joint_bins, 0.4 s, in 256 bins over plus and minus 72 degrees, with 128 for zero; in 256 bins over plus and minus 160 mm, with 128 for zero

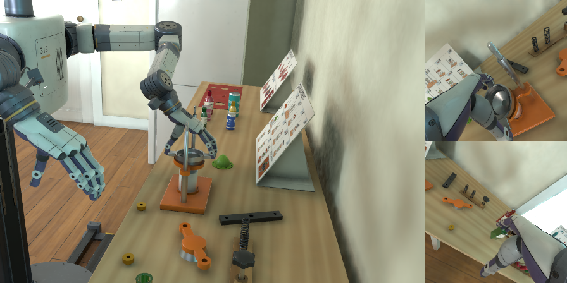R joints -12 59 50 123 71 -98 8, 382 -485 271, 0 0 -100, 100 0 0, 96, tips 15 -12 123, 21 106 124, 4 106 125, -13 107 122, -28 104 102. L joints 94 19 -107 107 49 -74 99, 535 -12 139, 1 -4 -100, -100 1 -1, 96, tips 15 19 119, 20 -117 118, 3 -117 121, -12 -108 121, -28 -104 102. Torso joints 685. Base. Camera 686 -1106 636, -7 92 -38, 99 10 7

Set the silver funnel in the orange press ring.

128 128 129 128 128 128 128 255 128 128 128 128 128 128 128 128 128 128 128 128 128 128 128 129 129 129 129 129 127 128 255 128 128 128 128 128 128 128 128 128 128 128 128 128 128 128 128 128 128 128
